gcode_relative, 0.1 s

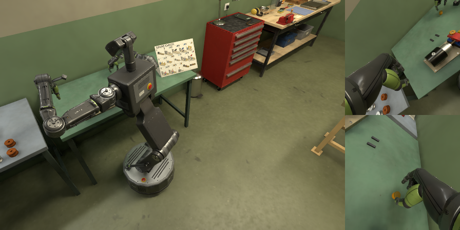R 588 -338 927, -1 1 -100, 58 82 1, 32, tips 15 14 125, 15 79 125, 7 44 74, -10 40 66, -21 39 59. L 398 320 1156, 0 0 -100, -87 49 0, 13, tips 15 -27 124, 15 -67 125, 6 -43 74, -10 -40 66, -21 -39 59. Base. Camera -753 789 1980, 36 -60 -71, -86 -52 0

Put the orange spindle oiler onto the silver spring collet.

T1 G91 G1 X1.6 Y-1.5 Z-1.6 A0.0 B0.0 C0.0 S32.2
T2 G91 G1 X0.0 Y0.0 Z0.0 A0.0 B0.0 C0.0 S13.0
